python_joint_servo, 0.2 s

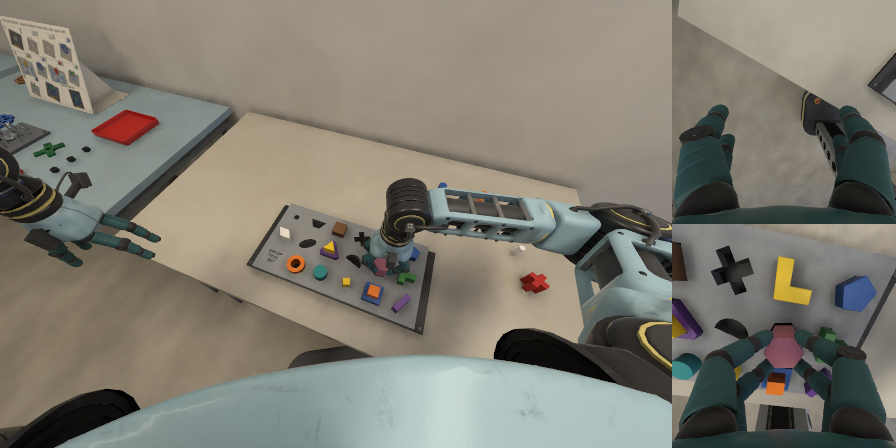R joints 58 53 -76 134 -112 94 6, 326 -148 60, 0 0 -100, -32 -95 0, 20, tips 19 -18 130, 19 18 130, -19 18 130, -19 -18 130. L joints 87 91 -83 118 -88 94 -63, 377 399 164, 0 0 -100, 0 -100 0, 112, tips 19 66 131, 19 -66 131, -19 -66 131, -19 66 131. Torso joints 729. Base. Camera 123 -8 561, 55 -7 -83, -13 -99 0
right.servo_j([1.009, 0.931, -1.319, 2.339, -1.955, 1.646, 0.104])
right.gripper.move(0.020)
right.move_thumb(0.019, -0.018, 0.130)
right.move_index(0.019, 0.018, 0.130)
right.move_middle(-0.019, 0.018, 0.130)
right.move_ring(-0.019, -0.018, 0.130)
left.servo_j([1.522, 1.591, -1.444, 2.062, -1.534, 1.640, -1.098])
left.gripper.move(0.112)
left.move_thumb(0.019, 0.066, 0.131)
left.move_index(0.019, -0.066, 0.131)
left.move_middle(-0.019, -0.066, 0.131)
left.move_ring(-0.019, 0.066, 0.131)
torso.move(0.729)
base.move(0.000, 0.000, 0.000)

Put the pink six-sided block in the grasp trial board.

right.servo_j([1.007, 0.926, -1.323, 2.331, -1.960, 1.643, 0.093])
right.gripper.move(0.005)
right.move_thumb(0.018, -0.014, 0.129)
right.move_index(0.019, 0.009, 0.127)
right.move_middle(-0.019, 0.010, 0.128)
right.move_ring(-0.019, -0.010, 0.128)
